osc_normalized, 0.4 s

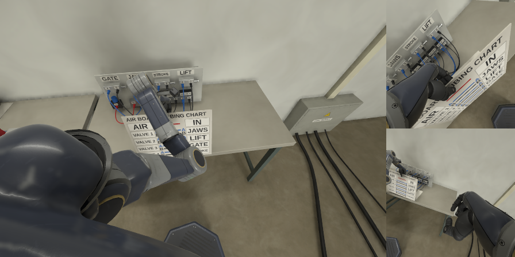R 382 -477 1433, 1 44 -90, 82 51 26, 10, tips 18 30 106, 17 65 108, 7 44 74, -10 40 66, -21 39 59. L 464 365 1145, -17 -18 -97, -93 -30 22, 0, tips 15 -41 124, 22 -54 124, 5 -51 126, -12 -48 119, -27 -51 110. Base. Head 28 52. Camera 100 34 1674, 54 29 -79, 47 -88 0

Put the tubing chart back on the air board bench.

[0.000, 0.000, 0.000, 0.000, 0.000, 0.000, 0.81, 0.000, 0.000, 0.000, 0.000, 0.000, 0.000, 0.000, 0.000, 0.000, 0.000, 0.000, 0.000, 0.000, 0.000, 0.000, 0.117, 0.070, -0.161, -0.051, 0.196, 0.125, 1.00, 0.000, 0.000, 0.000, 0.000, 0.000, 0.000, 0.000, 0.000, 0.000, 0.000, 0.000, 0.000, 0.000, 0.000, 0.000, 0.000, 0.000, 0.000, 0.000, 0.000]
